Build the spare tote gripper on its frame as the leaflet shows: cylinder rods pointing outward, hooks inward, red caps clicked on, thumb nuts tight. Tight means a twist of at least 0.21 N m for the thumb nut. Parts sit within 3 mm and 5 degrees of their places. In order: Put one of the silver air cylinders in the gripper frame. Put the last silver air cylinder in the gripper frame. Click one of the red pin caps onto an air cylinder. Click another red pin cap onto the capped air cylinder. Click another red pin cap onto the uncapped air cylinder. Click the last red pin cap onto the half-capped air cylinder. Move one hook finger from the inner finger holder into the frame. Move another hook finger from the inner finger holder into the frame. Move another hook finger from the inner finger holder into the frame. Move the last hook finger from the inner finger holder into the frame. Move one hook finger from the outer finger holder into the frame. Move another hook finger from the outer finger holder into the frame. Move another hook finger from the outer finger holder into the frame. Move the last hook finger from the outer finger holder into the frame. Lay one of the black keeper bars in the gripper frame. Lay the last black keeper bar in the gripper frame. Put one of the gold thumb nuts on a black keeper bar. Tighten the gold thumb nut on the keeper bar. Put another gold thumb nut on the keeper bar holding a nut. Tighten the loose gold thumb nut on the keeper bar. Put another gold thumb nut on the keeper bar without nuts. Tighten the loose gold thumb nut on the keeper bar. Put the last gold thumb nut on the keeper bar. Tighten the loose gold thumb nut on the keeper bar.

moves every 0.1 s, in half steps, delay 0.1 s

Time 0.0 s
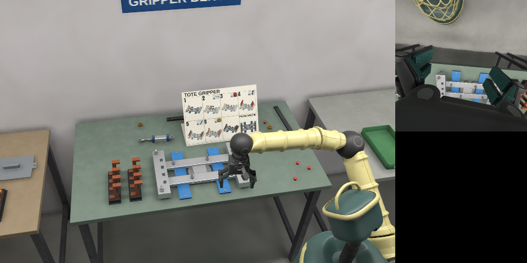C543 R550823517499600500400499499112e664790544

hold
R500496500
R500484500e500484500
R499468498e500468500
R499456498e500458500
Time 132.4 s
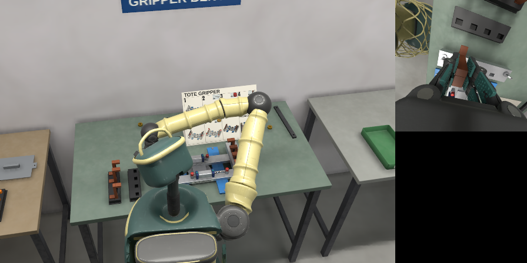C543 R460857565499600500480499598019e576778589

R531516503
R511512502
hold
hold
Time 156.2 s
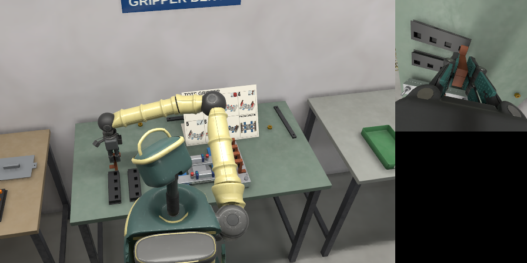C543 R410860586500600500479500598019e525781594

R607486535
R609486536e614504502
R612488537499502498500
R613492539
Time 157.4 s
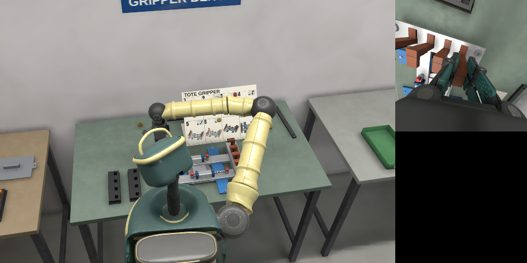C543 R462860603500600500480500598019e579784591

R500498500
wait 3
R500504500
R501508502
R501512502
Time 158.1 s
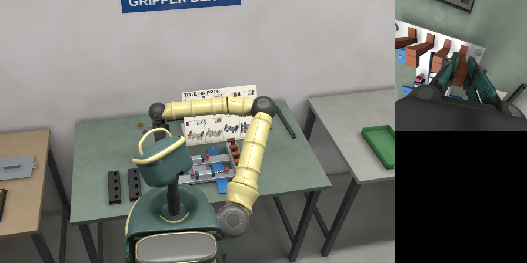C543 R462860604500600500480500598019e580784591

R500514500e502514506
R499520498
R500526500
R500520500
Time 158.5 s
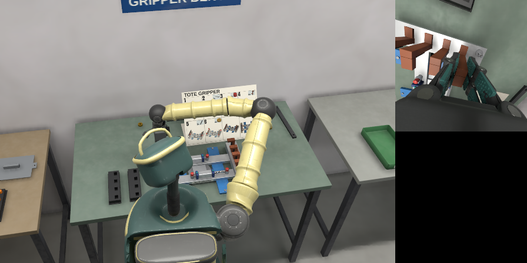C543 R463863604500600500480500598019e580787592

R500510500
R500504500
hold
hold
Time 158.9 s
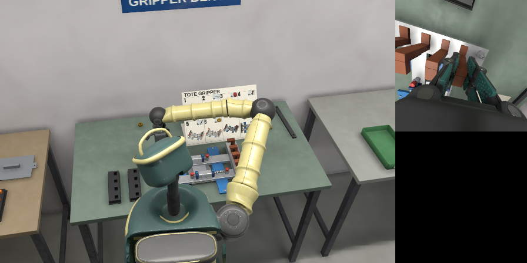C543 R463866604500600500480500598019e579788593

R499500498500500500514
R499500498500500500513
hold
R500500500
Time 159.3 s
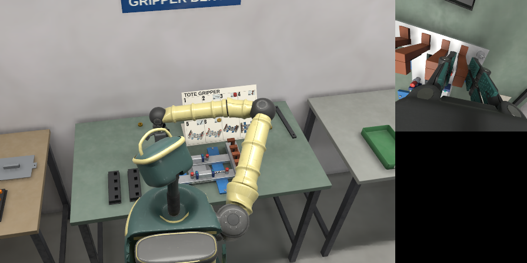C543 R463866604500600500480500598033e579788593

hold
hold
R500466500
R504432500
R524420508500506500500
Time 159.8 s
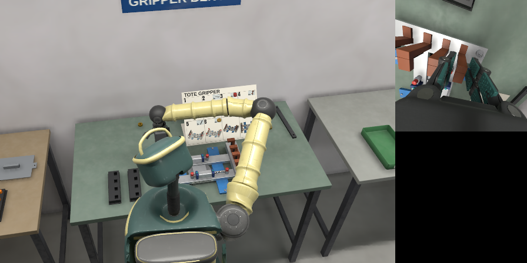C543 R463862604500600500480500598032e580787592

R552432519500512500500
R584454531500516500500
R606474539500520500510e592510461
R614490543500522500500e596520460
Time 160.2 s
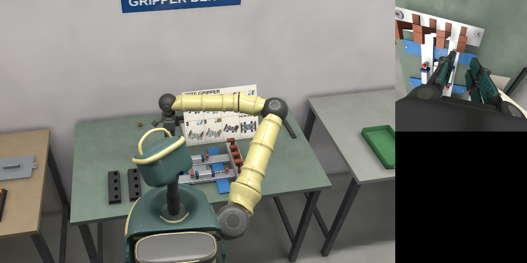C543 R477849609500600500489500599033e591781585

R617500544499522498500e593524459
R616506542499524498500
R619510543500526500500
R619512543502528499500
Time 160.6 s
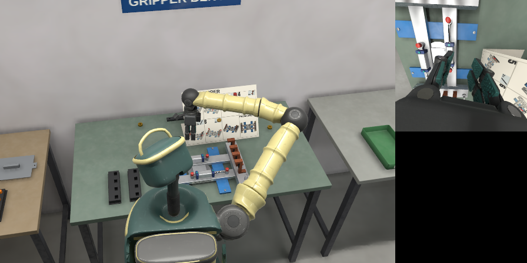C543 R503849618499600500507500600042e612787576

R616512542501528497500
R616510542501528497500e566530454
R616512542499530498500
R616512542499530498500
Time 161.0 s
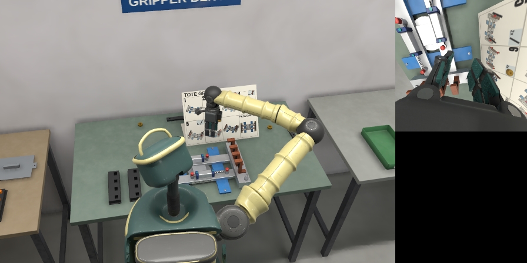C543 R529852628499600500529500596042e628793565

R614512543501530497500
R616512542501532497500
R616510542502532499500e542530463
R617510544502532499500
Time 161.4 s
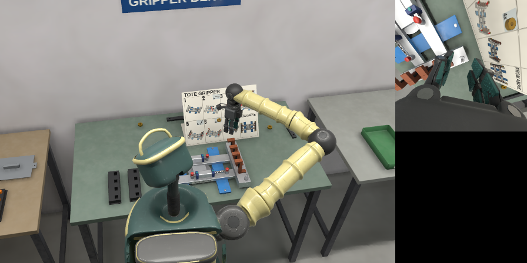C543 R555855637499600500551500586042e640798555

R617512544499530498500
R617512544501530497500
R614510543501530497500
R616510542501530497500
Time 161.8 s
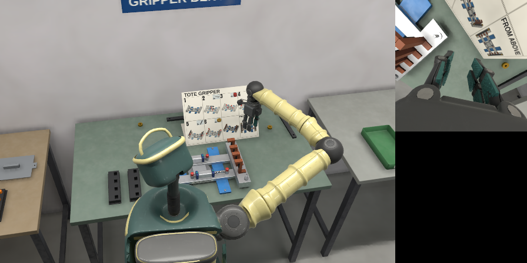C543 R581857646499600500569501572042e647804548

R616510542501530497500e514520486
R617510544501530497500
R614512543502528499500
R614516543502526499500
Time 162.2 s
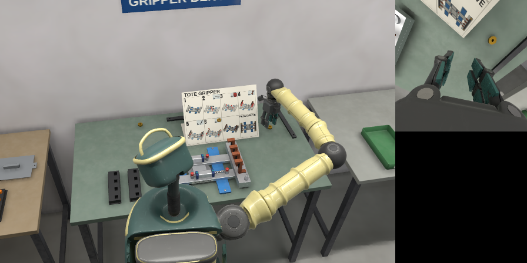C543 R607860656499600499584501555042e650808545

R612520542501524497500
R610530542501524497500
R600540540501522497500
R585550534501518497500
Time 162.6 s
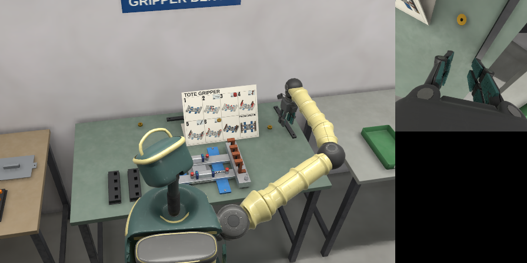C543 R632866665499600499592502538042e650810546

R564554528503514497500
R540554517503510497500
R521548509501508497500
R507536506
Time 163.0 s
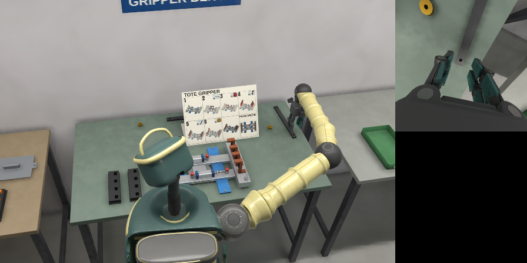C543 R645878669499600500596501528042e648813550

R499522503501502497500
R496508500
hold
hold
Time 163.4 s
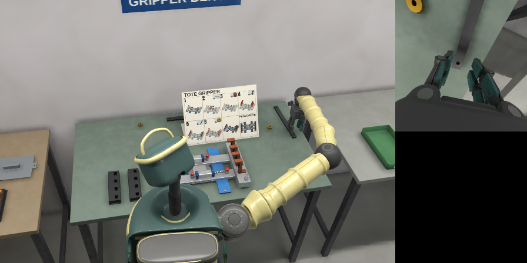C543 R646883670500600500596500527042e648815551

hold
hold
hold
hold
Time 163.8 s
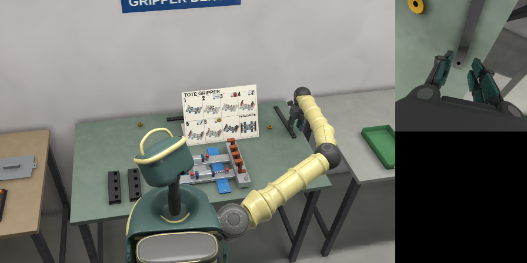C543 R645882670500600500596500527042e648815551

hold
hold
hold
hold
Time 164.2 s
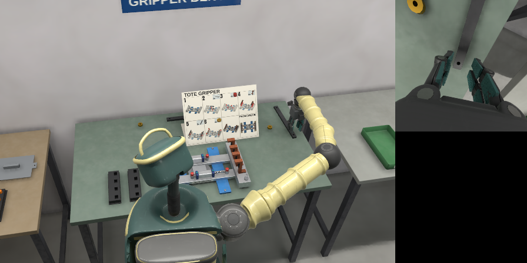C543 R646883670500600500596500527042e648815551

R499498498
hold
hold
hold
R498516494
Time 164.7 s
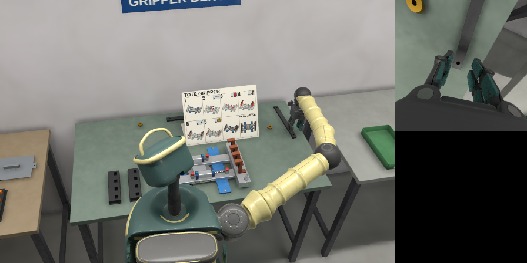C543 R646883670500600500596500527042e648815551

R497534491
R499540492
R499534496
R497522499
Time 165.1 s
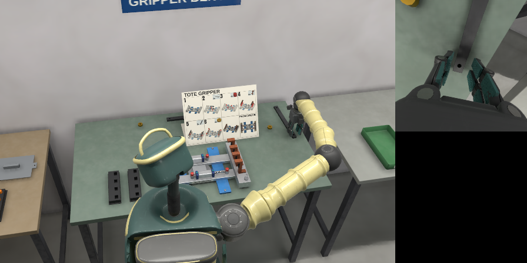C543 R646890668500600500596500527042e649817550

R497510499e502510499
Re502508499
hold
R496498500
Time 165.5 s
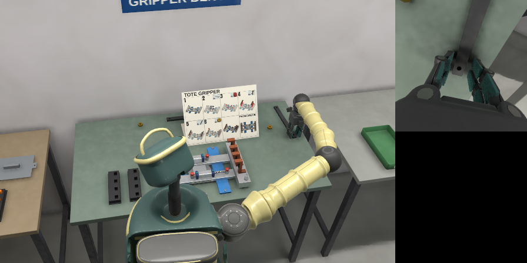C543 R646892668500600500596500527042e649819550

R496498500500502500472
hold
hold
hold
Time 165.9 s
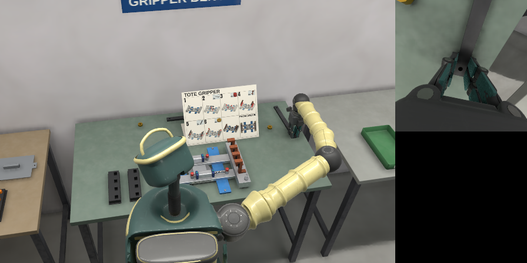C543 R645892668500600500597500526023e649819550

hold
hold
hold
hold
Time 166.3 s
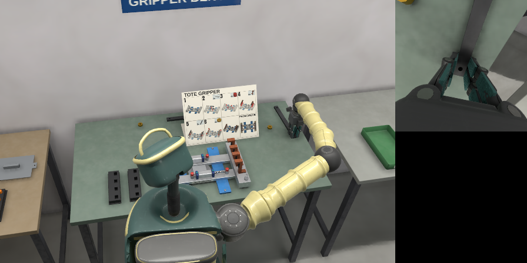C543 R645892668500600500597500526024e649819550

R500500500500500500500
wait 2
R499476498
R499452498
R496442500
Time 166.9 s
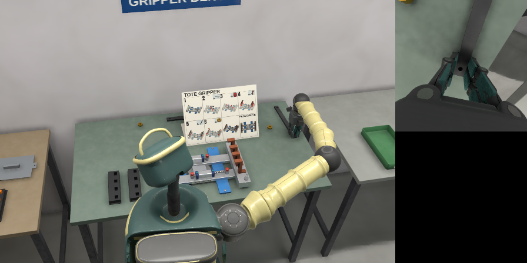C543 R646891668500600499597500526024e649818550

R496446500
R496466500
hold
hold
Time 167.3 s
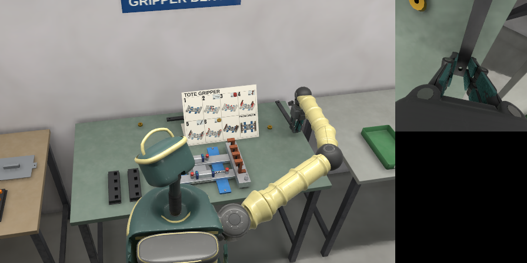C543 R646881668500600499596500526024e649815549

hold
R497496499503500501500
hold
R501488491
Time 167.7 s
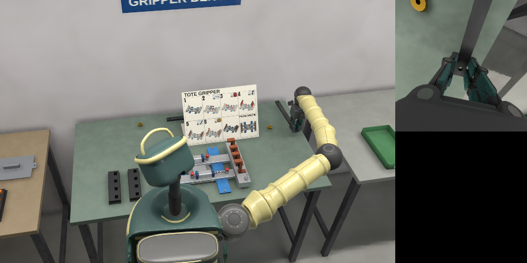C543 R645881668500600499596500526024e649815549

R504472477
R508462452
R511460427
R515464409
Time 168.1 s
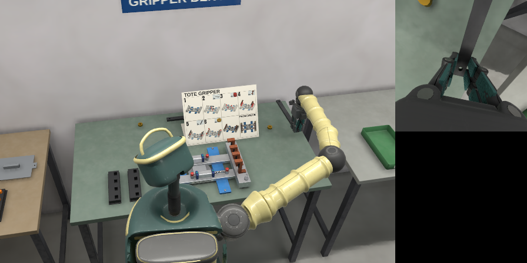C543 R646876663500600500596500526024e652814544

R515466398
R514468388
R511468381
R505470381501498502500
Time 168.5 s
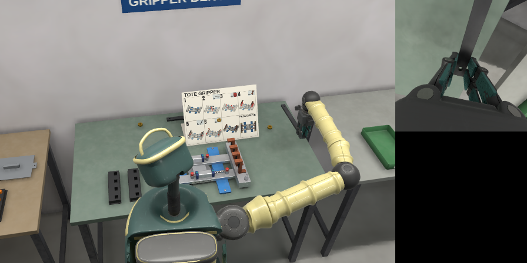C543 R650869641500600501596500526024e663819523

R496470382500496500500
R487470392498482501500
R478470401498458501500
R466470414498442501500
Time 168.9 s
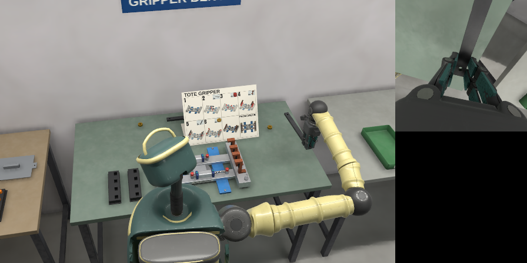C543 R651863617500600501594500533024e670832502

R454470429497440499500
R441470450499438498500
R427472472500434500500
R414472494498426501500
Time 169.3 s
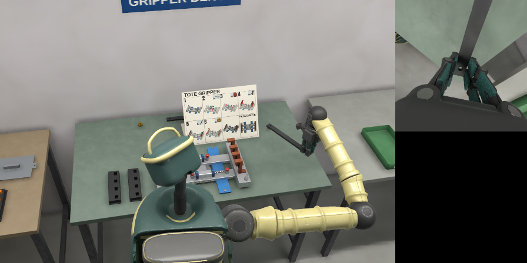C543 R644858601500600501570499571024e672839493

R406472518498414501500
R405476538500404500500
R409482549501400502500
R414488556501398502500
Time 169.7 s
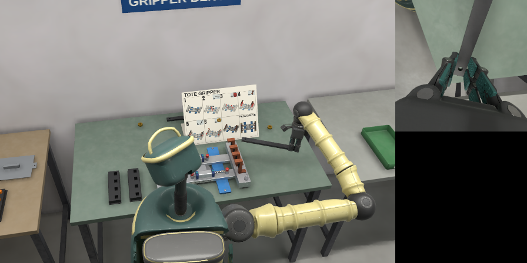C543 R626853604501600500513500599024e670830502

R421494562501400502500e481460558
R424498565499398503500e477462564
R426502566499398503500e472464568
R427506568501398504500e468464569
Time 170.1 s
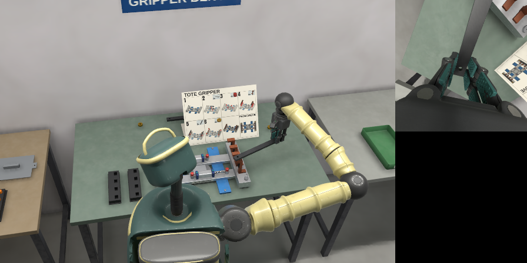C543 R607850616501600500439501579024e665818517

R427512572501398504500e461466579
R422524572499404503500
R410532563500412500500
R409540542500432500500
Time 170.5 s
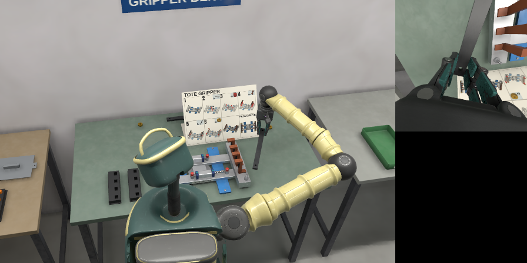C543 R590853632500600500401500514024e657810534

R424554513500462500500
R447554496501486502500
R469542490499496503500
R483526494
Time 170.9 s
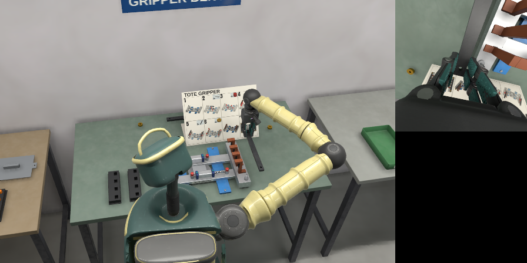C543 R573864637500600502402501480024e650808545

R488510496
hold
R499496496497500499500
hold
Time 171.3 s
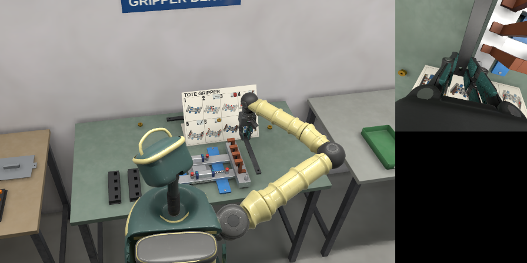C543 R571867637499600501402500479024e650809546

R500498500497500499500
hold
hold
hold
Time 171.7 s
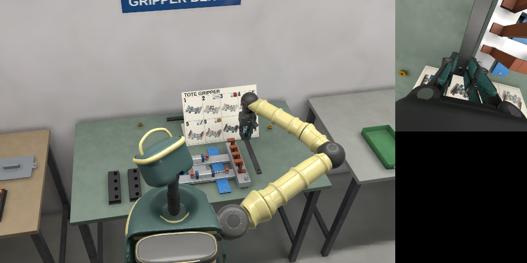C543 R571867637500600501402500479024e650809546

hold
R497498499497500499500
R493498498
R474502495
R454508491
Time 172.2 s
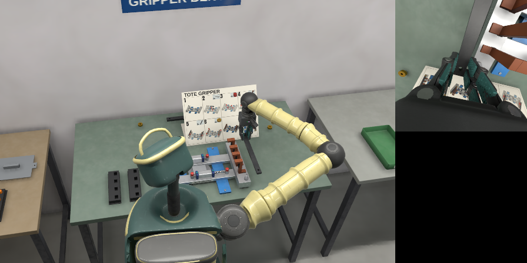C543 R571867637500600500402500479024e649808547

R447508490
R450506491
R463504492
R477502496
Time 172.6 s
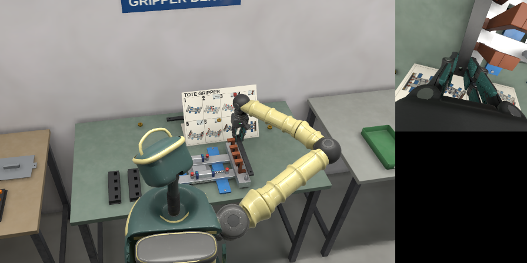C543 R561869635500600500402500479024e646806551

R489500498
R496500500
R497504499
R499506498
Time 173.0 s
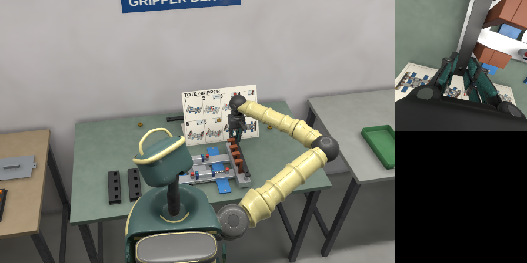C543 R558870634500600500402500479024e644806553

R500508500
R500508500
hold
hold
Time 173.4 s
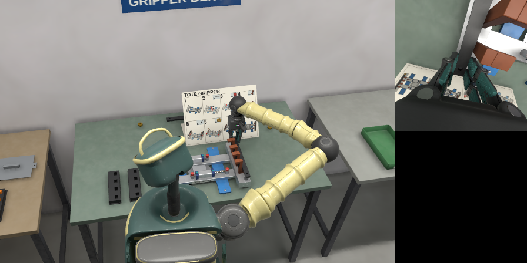C543 R558872634500600500402500479024e644807553

hold
hold
R497498499
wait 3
R497508499
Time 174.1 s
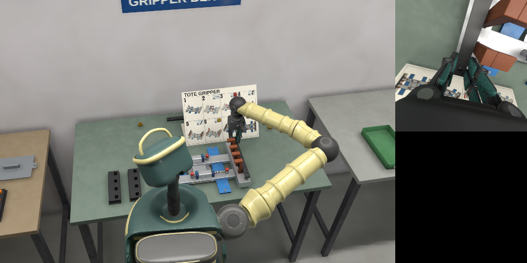C543 R557872634500600500402500479024e644807553

R497520499
R498522501
R500516500
R499510498
